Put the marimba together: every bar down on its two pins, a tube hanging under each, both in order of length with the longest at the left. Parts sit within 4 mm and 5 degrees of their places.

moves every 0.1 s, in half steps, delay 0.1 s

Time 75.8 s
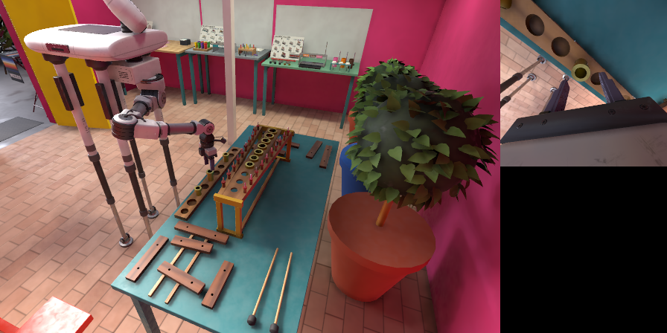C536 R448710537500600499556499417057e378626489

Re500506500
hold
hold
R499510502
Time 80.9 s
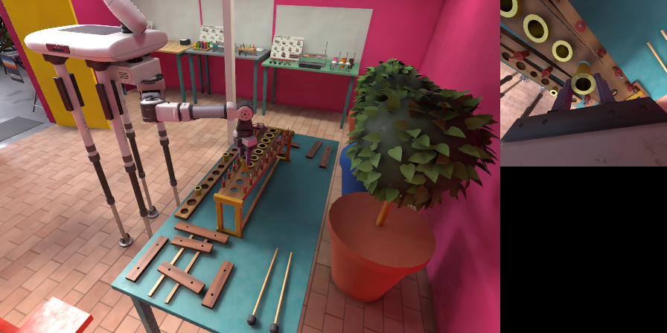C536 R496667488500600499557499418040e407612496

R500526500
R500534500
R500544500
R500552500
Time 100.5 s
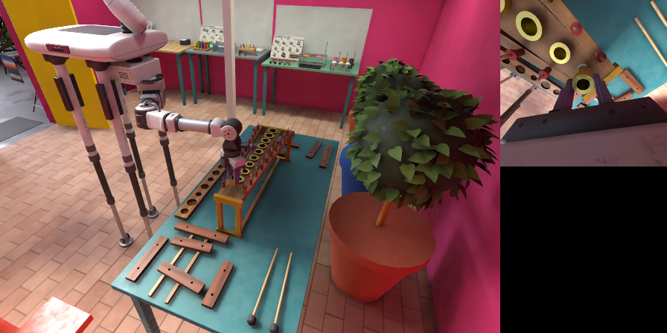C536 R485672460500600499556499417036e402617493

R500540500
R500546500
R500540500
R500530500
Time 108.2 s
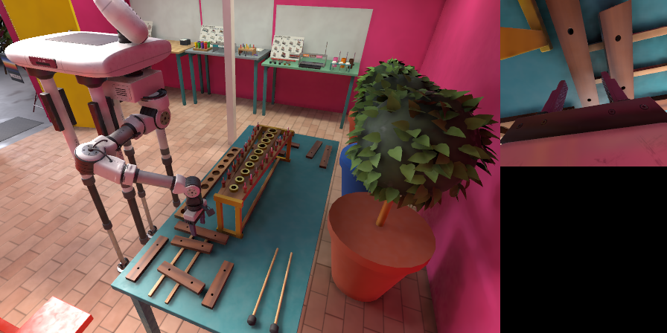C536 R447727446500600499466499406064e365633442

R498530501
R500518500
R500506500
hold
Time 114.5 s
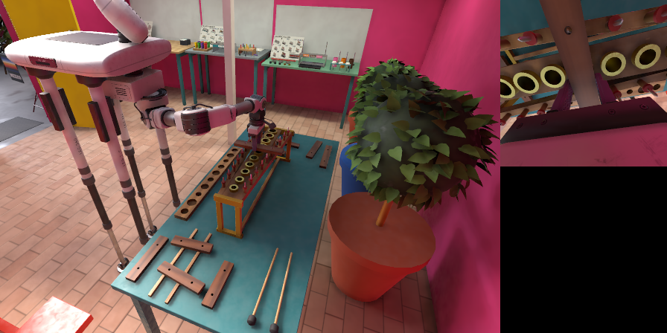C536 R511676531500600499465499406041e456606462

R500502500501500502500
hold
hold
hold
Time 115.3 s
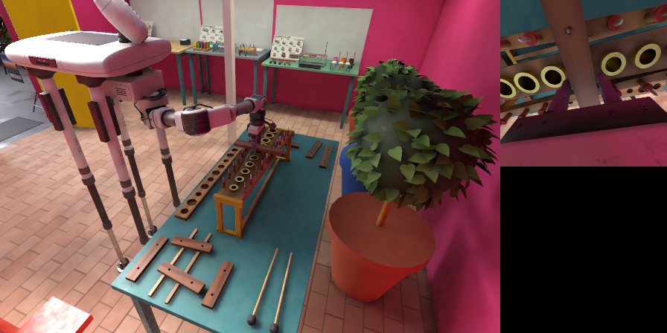C536 R511675531500600499464499407049e456606462

R486468485
R488482487500498500500e479476493
R497492495e487466506
Re491458513
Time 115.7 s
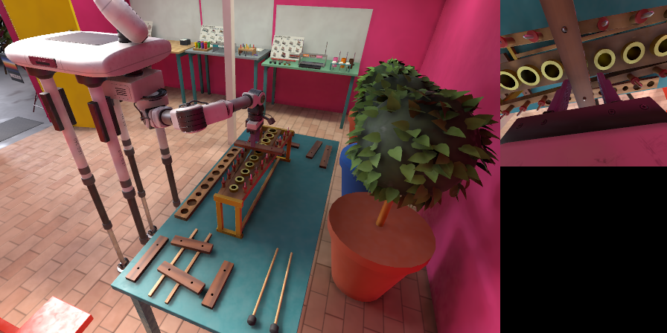C536 R509668529500600499465499406049e452602461

R489496489500496500515e477450506
R465492462500490500500e447458481
R440486431500482500500
R422482411500476500500
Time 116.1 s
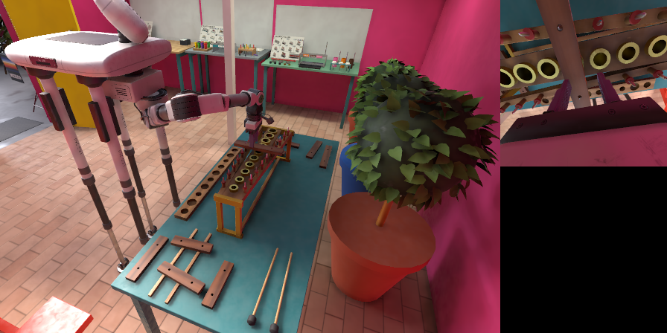C536 R506667526500600499468499405053e447592461

R414482403500470500500
R411484400500466500500
R408492398500462500500
R408504398500460500500
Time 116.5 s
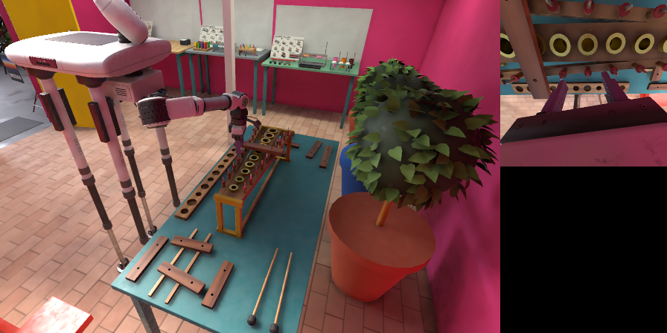C536 R488664507501600499488500401064e422592448

R410516398499458502500
R411526400499456502500
R411534402499454502500
R414542403500454500500
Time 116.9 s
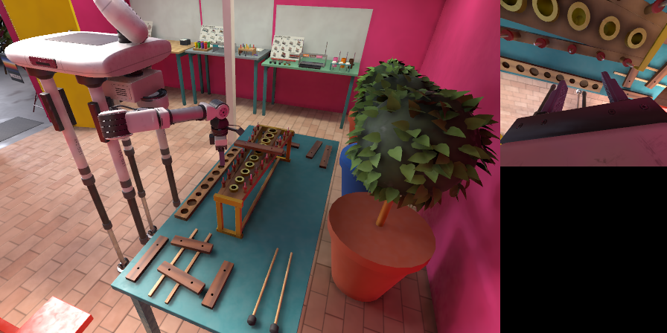C536 R470666487500600500518500402064e393601441

R414550405498456501500
R417556406498458501500
R417560408499458502500
R420564410499458502500
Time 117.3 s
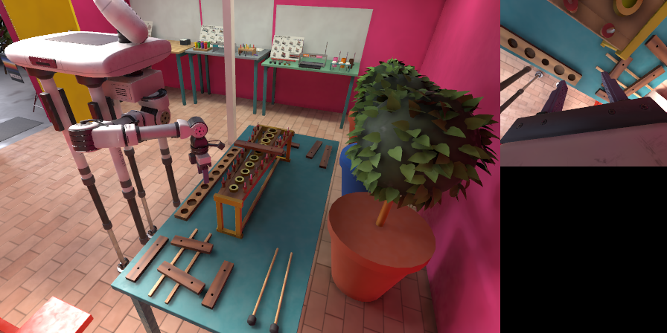C536 R452676467501600500548499412064e365613443

R420568412498460501500
R421570414498462501500
R423572413498464501500
R423572415499466502500
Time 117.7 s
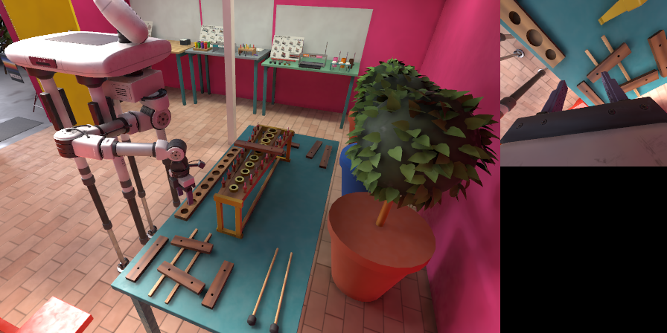C536 R435690449501600500571499430064e346623452

R423574415499468502500
R426574416500468500500e470482527
R426574416500470500500e489446513
R425570415498474501500e499450504
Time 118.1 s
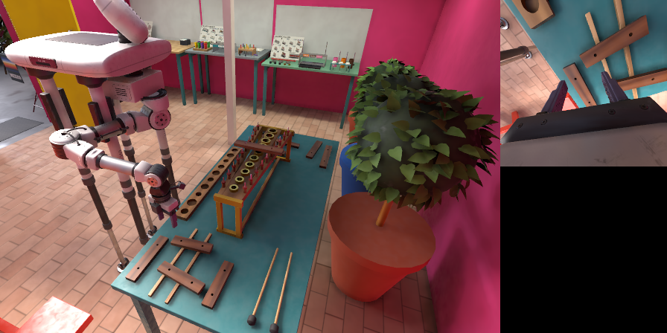C536 R419706432500600500586500448064e336627459

R431564421498480501500e497488503
R442558437498484501500e498514501
R459548455498490501500e501512498
R479540475e508512492
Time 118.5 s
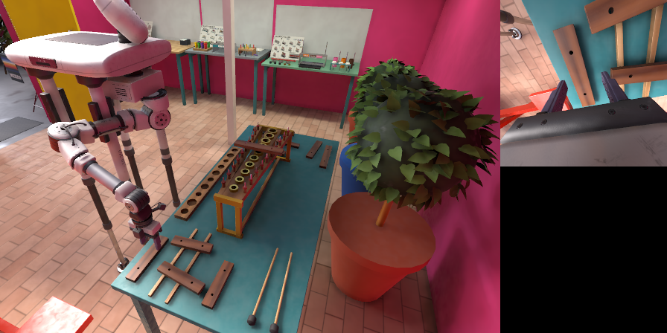C536 R404719416500600500593500462064e336623460

R493532489500498500500
R499518498
hold
hold
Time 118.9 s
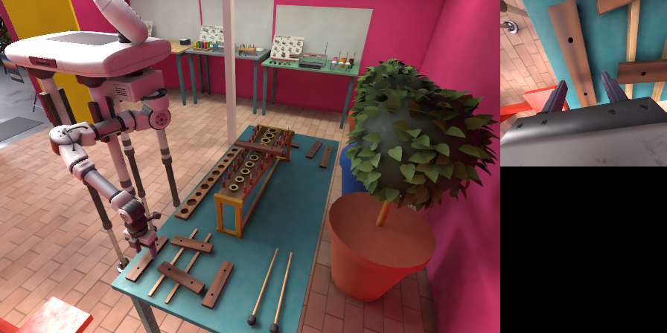C536 R401726413500600500594500465064e337625458

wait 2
R499510511
R495520518
R496532516499500498500
R498538507
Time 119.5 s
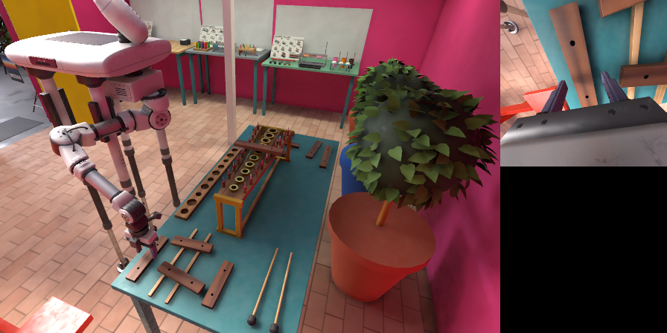C536 R401728415500600500594500465064e336626459

R501534502
R500526500
R500514500
R500506500
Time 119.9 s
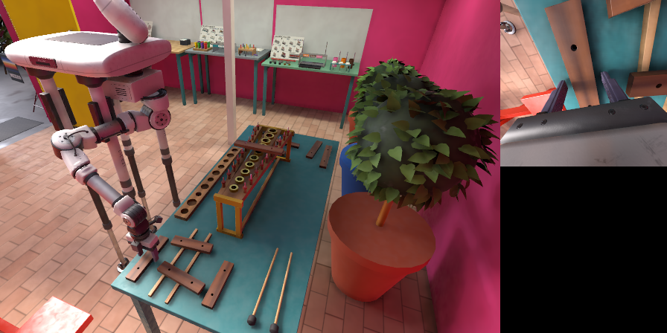C536 R401734416501600499594499465064e337630459

hold
R500500500498500501464
hold
hold
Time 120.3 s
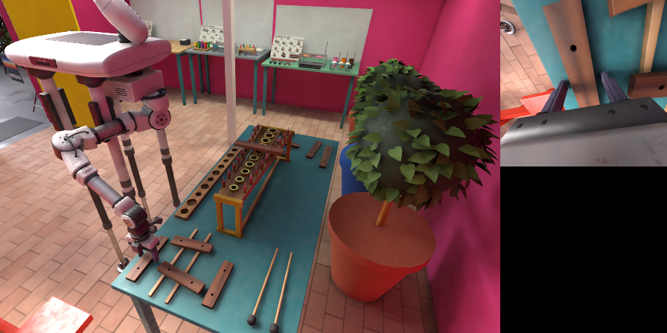C536 R401735416501600499594499465064e337630458

hold
hold
hold
hold
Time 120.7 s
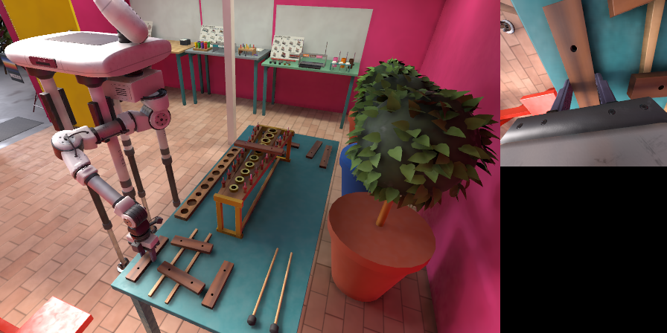C536 R401735416501600498594499465041e337630458

hold
R500480500
R502458501
R513440511500504500500
R527430524502508499500
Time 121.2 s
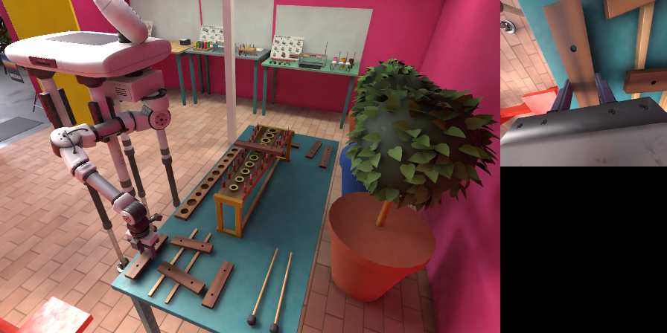C536 R401730416500600498593499464041e336627459

R543416536502512499500
R554404546500516500500e507448502
R560398552500518500500
R560396552502522499500
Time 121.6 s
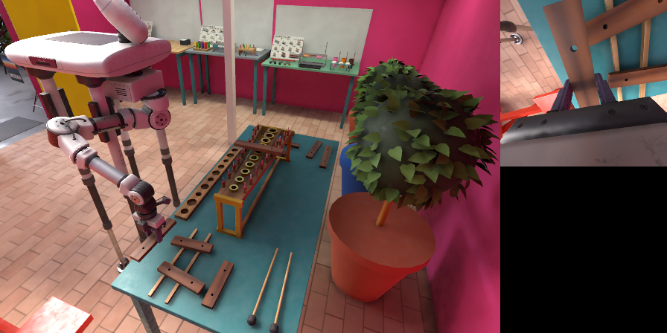C536 R411712424500600498590499456041e337617460

R562396552502524499500
R564398553502526499500
R567400557502528499500e527468491
R568404558502530499500e529480486
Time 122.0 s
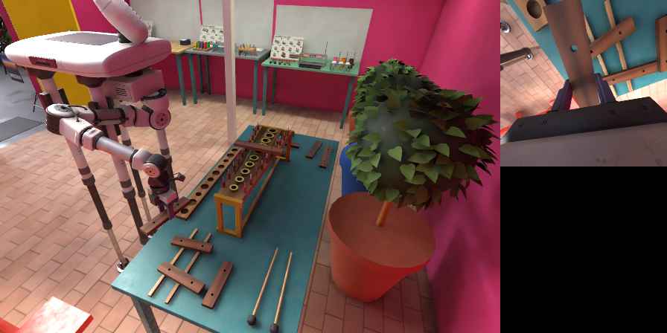C536 R423690435500600499580499440041e341605460

R571412564502534499500e534498474
R578418566500540500500e551490468
R583428571502544499500e566496460
R586436574502546499500e580490458
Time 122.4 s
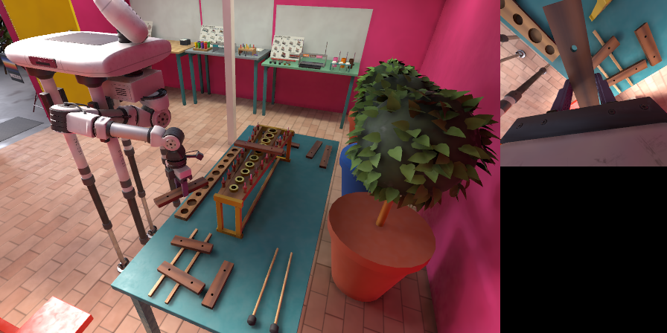C536 R439672448500600499562499421041e349602455

R591448577502550499500e593496454
R594458580502552499500e606494457
R597470584502552499500e619504458
R598480586500552500500e628496468
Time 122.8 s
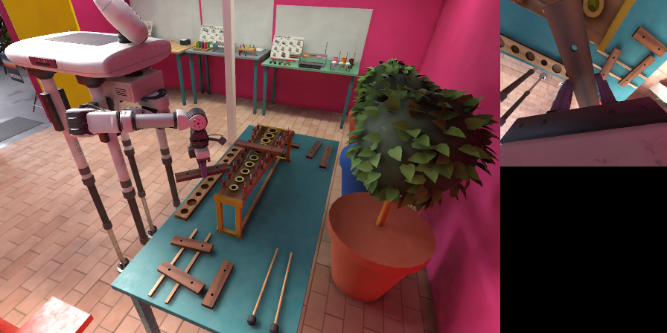C536 R458662464500600499530500405041e368600446

R598492587499552498500e634506474
R600498585499552498500e636496490
R600502585502548499500e640512496
R598504586502544499500e639510508
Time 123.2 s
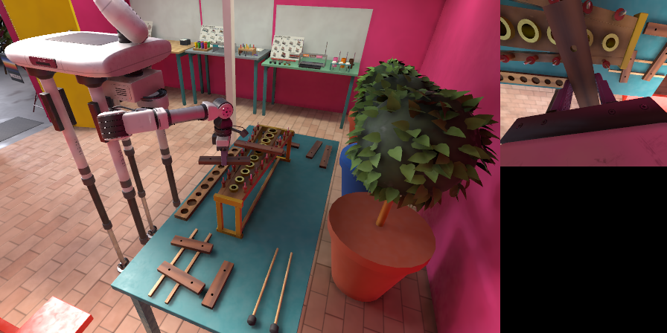C536 R479661481499600499494499400041e396600441

R595506582499538498500e628500521
R587506576499530498500
R571504562499522498500
R551508544500516500500
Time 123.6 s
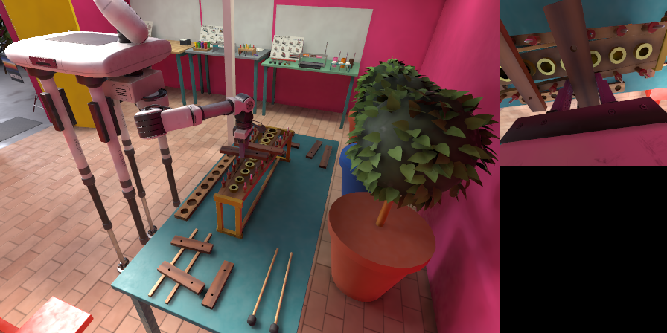C536 R498662498499600499470499405041e423600445

R529518523
R510526508
R502518499
hold
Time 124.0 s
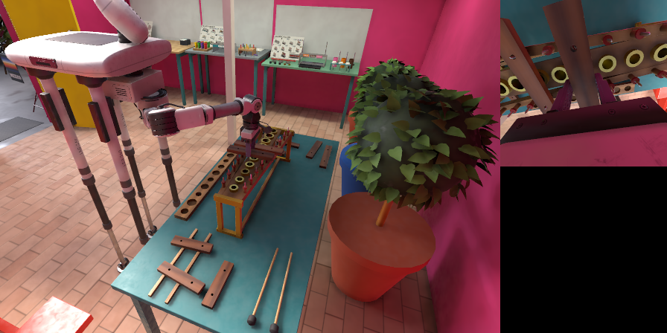C536 R503666502499600499465499406041e432600449

hold
R499506502499502498500
R497516503
R497520503
R499520502
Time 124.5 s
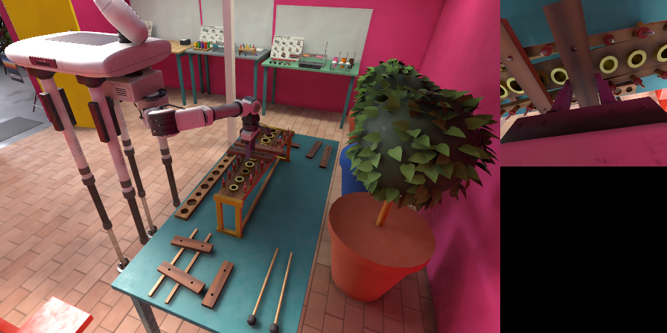C536 R503668502500600499464499407041e432601448

R501522502
R500524500
R500524500
R500522500
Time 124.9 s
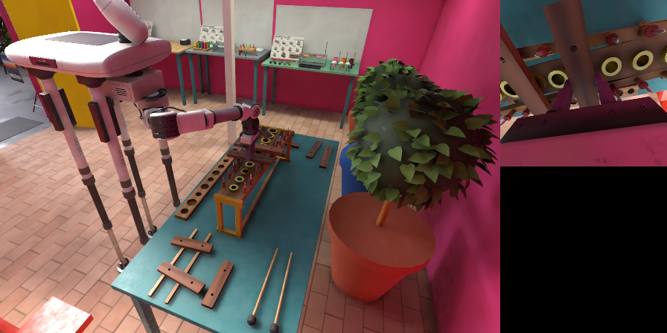C536 R503672503500600499464499407041e433603448

R500514500
hold
hold
R500502500502500499515
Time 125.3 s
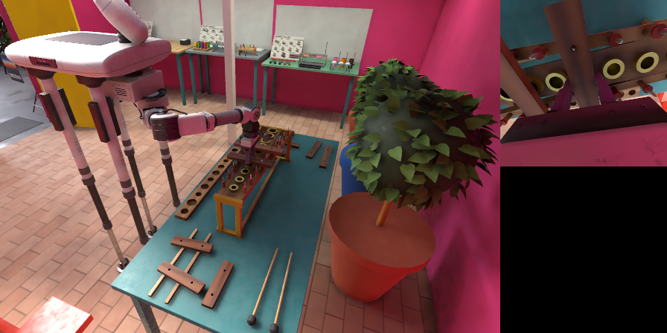C536 R502675503500600499464499407041e434605448

R500502500502500499508
hold
R500502500
R500492500
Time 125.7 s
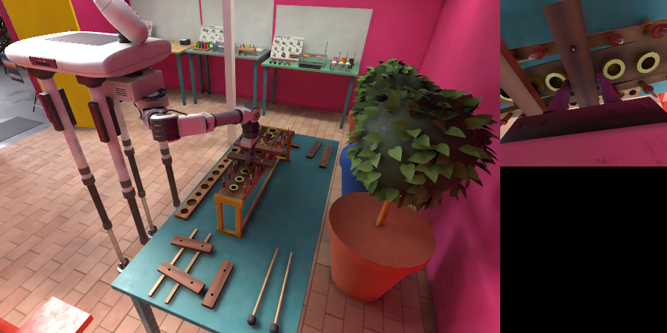C536 R502676503500600500464500407049e433605448

R500474500
R497464495
R492466486
R482474465500502500515
